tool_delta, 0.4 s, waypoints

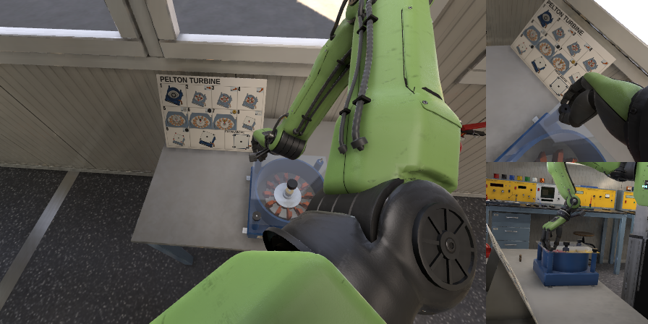R 55 575 400, -3 100 2, -27 -3 96, 17, tips 15 30 125, 24 62 126, 6 62 125, -11 43 56. Base. Head -37 57. Camera 750, 0 84 54, 100 0 0

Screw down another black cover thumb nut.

R500500500500500500506t500496500i500504500m500504500r500500500 B500500500
